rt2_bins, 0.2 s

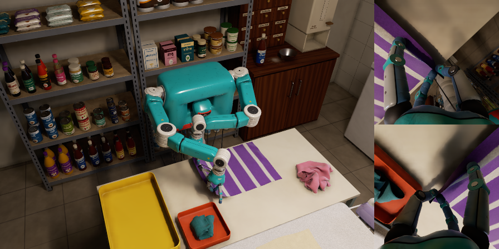R 576 -142 69, -1 -16 -99, 0 99 -16, 0, tips 0 -6 124, 75 0 122, 0 8 122, -77 0 121. L 308 -141 68, 0 -16 -99, 0 -99 16, 0, tips 0 6 122, 77 0 122, 0 -8 122, -75 0 122. Base. Camera 1437 -592 1307, -72 27 -64, 37 93 -2

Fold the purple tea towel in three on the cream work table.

0 128 128 128 128 128 128 255 128 128 128 128 128 128 128 128 128 129 128 128 128 128 127 128 128 128 255 128 128 128 128 128 128 128 128 128 128 128 128 128 128 128
